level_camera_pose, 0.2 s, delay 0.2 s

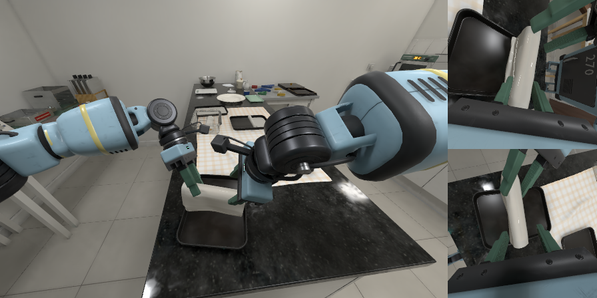R 26 288 247, -33 87 36, 9 -35 93, 58. L -70 312 266, 43 77 -47, -6 -50 -87, 39. Base. Head 0 35. Camera 410, 0 57 82, 100 0 0
R506572312467587536509465593058 L482578316543577453494450413039 B500500500 E500500

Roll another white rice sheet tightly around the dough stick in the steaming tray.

R506572309470578555508445583052 L482578316541565436495431427037
